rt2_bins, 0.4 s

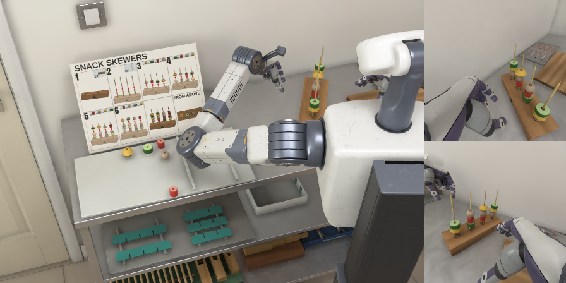R 536 -93 153, -3 48 -88, 94 32 14, 96, tips 15 -12 123, 21 106 124, 4 106 125, -13 107 122, -28 104 102. L 587 184 159, -7 -50 -87, -99 15 -1, 22, tips 15 -21 125, 15 -73 125, 7 -43 74, -10 -40 66, -21 -39 59. Base. Camera -840 372 1261, 72 3 -69, 2 -100 -1

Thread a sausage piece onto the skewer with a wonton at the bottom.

0 128 128 128 128 128 128 0 128 128 128 128 128 128 128 128 128 128 128 128 128 128 128 104 185 129 128 128 141 196 128 128 128 128 128 128 128 128 128 128 128 128 128 128 128 128 128 128
